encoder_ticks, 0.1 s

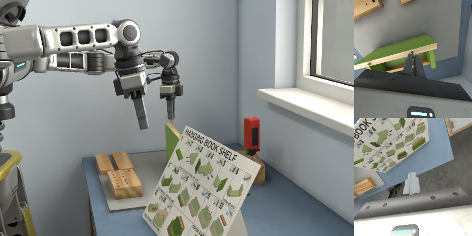R joints 123 60 -116 96 -79 83 34, 481 -330 350, 17 0 -98, 0 -100 0, 0. L joints 75 47 -71 66 78 -93 -1, 543 366 213, 0 0 -100, 30 95 0, 6. Torso joints 485. Base. Camera 550 -1457 613, 1 98 -22, 100 -1 -3
3448,2727,730,3145,1144,2995,2430,0,2907,2585,1239,2793,2931,989,2037,6,485,0,0,2048

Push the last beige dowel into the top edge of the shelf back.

3448,2727,730,3145,1144,2995,2430,0,2897,2582,1238,2793,2928,999,2040,0,485,0,0,2048
